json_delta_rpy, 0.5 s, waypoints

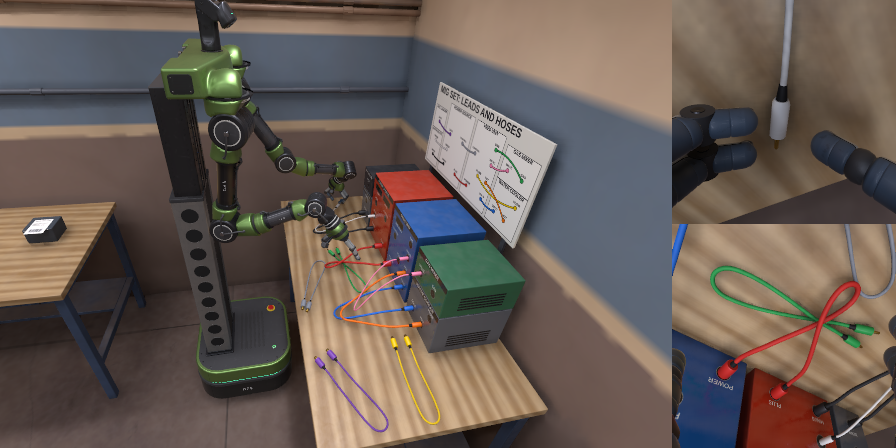R 437 -281 200, 22 22 -95, -71 70 0, 126, tips 0 -75 146, 12 74 147, -12 74 147. L 561 341 41, 7 9 -99, -80 60 0, 30, tips 0 24 129, 12 -23 130, -12 -23 131. Base. Camera 155 -1332 1061, 20 80 -56, 98 -21 4

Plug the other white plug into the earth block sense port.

{"right": {"position": {"x": 0.0, "y": 0.0, "z": -0.1}, "thumb": {"thumb_x": 0.0, "thumb_y": -0.1, "thumb_z": -0.2}, "index": {"index_x": 0.0, "index_y": 0.1, "index_z": -0.1}, "middle": {"middle_x": 0.0, "middle_y": -0.1, "middle_z": 0.1}}, "left": {"position": {"x": 6.4, "y": 4.9, "z": -39.0}, "rotation": {"roll": 0.5, "pitch": -0.1, "yaw": -0.5}, "grip": 0.20, "thumb": {"thumb_x": 0.0, "thumb_y": -4.0, "thumb_z": -0.3}, "index": {"index_x": 0.0, "index_y": 2.7, "index_z": -0.3}, "middle": {"middle_x": 0.0, "middle_y": 3.2, "middle_z": -0.8}}, "base": {"forward": 0.0, "left": 0.1, "turn_left": 0.0}}
